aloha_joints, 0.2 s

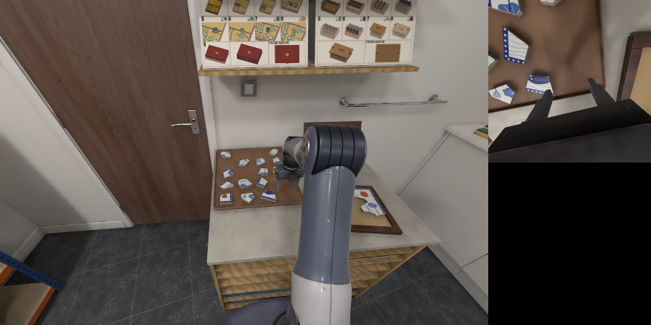R joints 11 44 73 0 63 -14, 566 -100 892, 0 0 -100, 6 -100 0, 70. Torso joints 455. Base. Camera 27 145 1492, 77 -7 -63, -10 -100 0
[0.194, 0.760, 1.281, -0.003, 1.099, -0.251, 0.64, 0.455, 0.000, 0.000, 0.000]

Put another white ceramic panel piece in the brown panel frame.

[0.147, 0.752, 1.298, -0.003, 1.091, -0.369, 0.64, 0.455, 0.000, 0.000, 0.000]
